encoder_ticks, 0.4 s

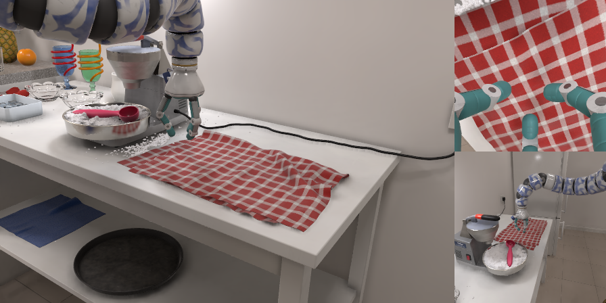R joints -11 3 29 26 60 -35 74, 619 -276 78, 0 0 -100, 61 -79 0, 37, tips 0 -31 146, 22 12 145, -21 12 145. Torso joints 824. Camera -137 -893 406, 78 51 -36, 56 -83 3
1927,2082,2379,2340,2734,1649,2888,37,0,-31,146,22,12,145,-21,12,145,824

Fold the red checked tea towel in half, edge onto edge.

1971,2065,2393,2372,2780,1647,2769,41,0,-29,147,25,14,146,-25,14,146,824
